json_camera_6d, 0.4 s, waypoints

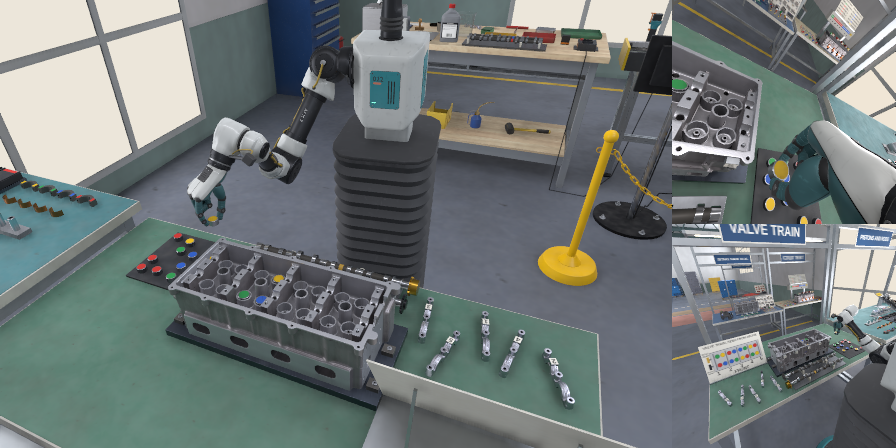R -322 -14 1193, 3 82 56, -73 41 -55, 12, tips 15 27 124, 15 64 125, 7 45 63, -10 42 57, -22 42 51. Base. Camera 853, -3 -82 -57
{"arm": {"position": [-0.322, -0.014, 1.193], "rotation": [0.685, 0.394, -0.613, -0.728, 0.406, -0.552], "gripper": 0.012, "thumb": [0.015, 0.027, 0.124], "index": [0.015, 0.064, 0.125], "middle": [0.007, 0.045, 0.063], "ring": [-0.010, 0.042, 0.057], "little": [-0.022, 0.042, 0.051]}, "base": [0.000, 0.000, 0.000]}

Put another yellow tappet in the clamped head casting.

{"arm": {"position": [-0.295, 0.036, 1.112], "rotation": [0.807, 0.313, -0.500, -0.589, 0.466, -0.660], "gripper": 0.000, "thumb": [0.017, 0.046, 0.118], "index": [0.018, 0.045, 0.119], "middle": [0.007, 0.044, 0.063], "ring": [-0.011, 0.043, 0.056], "little": [-0.021, 0.041, 0.052]}, "base": [0.000, 0.000, 0.000]}
